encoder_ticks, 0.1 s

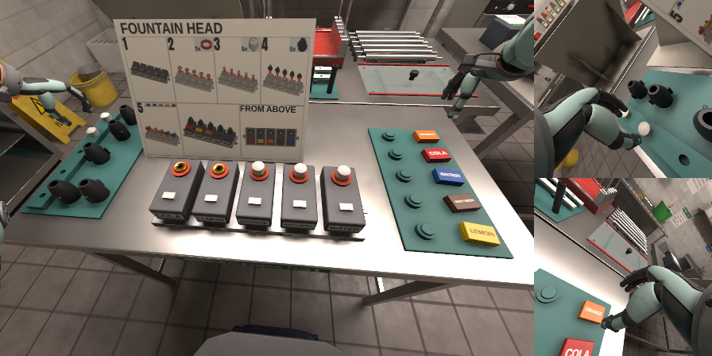R joints 100 78 -75 83 95 -77 70, 678 -370 116, 0 0 -100, 96 -26 0, 59, tips 13 3 105, 18 75 105, 4 75 105. L joints 62 61 15 53 93 -109 -2, 628 548 86, 1 -1 -100, -95 31 -1, 43, tips 13 -11 104, 18 -67 105, 3 -67 105. Torso joints 130. Base. Head 5 37. Camera 227 8 404, 59 7 -81, 9 -100 -3
3184,2938,1190,2989,3134,1176,2842,59,13,3,105,18,75,105,4,75,105,2756,2740,2215,2647,3108,807,2024,43,13,-11,104,18,-67,105,3,-67,105,130,0,0,2048,2107,2471

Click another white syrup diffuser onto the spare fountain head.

3184,2938,1190,2988,3134,1176,2842,59,13,3,105,18,75,105,4,75,105,2748,2737,2215,2654,3102,815,2026,43,13,-11,104,18,-66,105,3,-67,105,130,0,0,2048,2106,2471
